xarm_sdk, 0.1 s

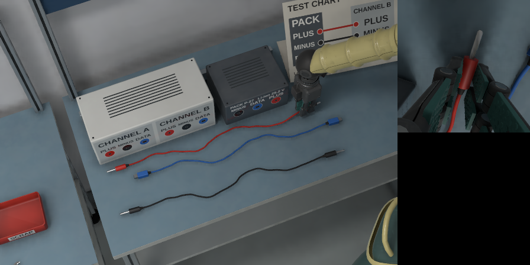R 671 -354 36, 0 0 -100, -95 31 0, 15. Camera -40 609 1850, 42 -31 -85, -68 -73 -7
arm.set_servo_cartesian([670.7, -354.0, 36.0, 179.9, 0.2, -108.0])
arm.set_gripper_position(110)

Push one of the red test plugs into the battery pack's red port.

arm.set_servo_cartesian([668.6, -347.8, 69.6, 180.1, -0.2, -99.0])
arm.set_gripper_position(0)
